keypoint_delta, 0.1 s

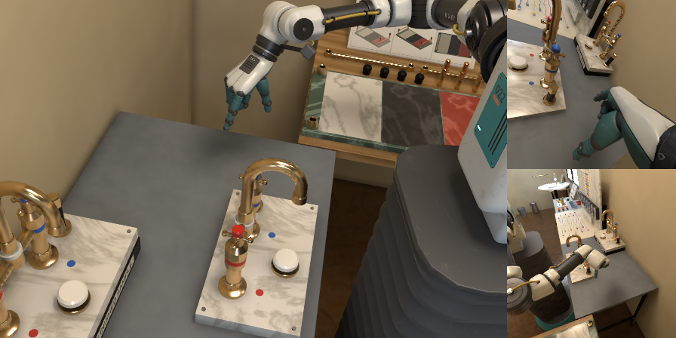R 49 749 963, 6 100 -7, -77 0 -63, 72, tips 15 -12 123, 15 105 124, 6 43 74, -10 40 66, -21 39 59. Base. Camera 938, 6 69 73, 100 -8 0

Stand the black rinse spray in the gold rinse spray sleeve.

done
